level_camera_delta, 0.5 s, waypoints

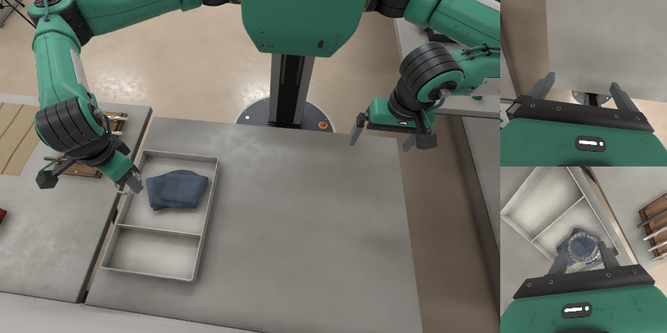R -296 558 265, 0 100 0, -83 0 55, 58. L 280 542 344, -1 100 0, -99 -1 15, 110. Base. Camera 1514, -3 88 47, 100 3 0

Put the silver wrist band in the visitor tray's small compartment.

R526536402500500500496 L498500499 B500500500
